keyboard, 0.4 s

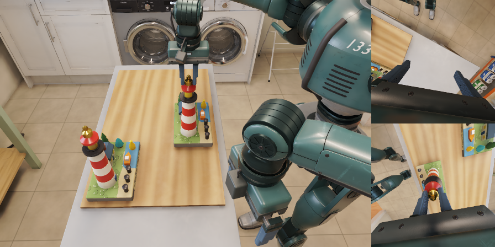R 4 476 643, 0 100 1, -100 0 -1, 25. L 107 446 218, 0 100 0, 27 0 -96, 110. Base. Camera 1595, -1 72 69, 100 1 0

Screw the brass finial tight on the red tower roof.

R> z15
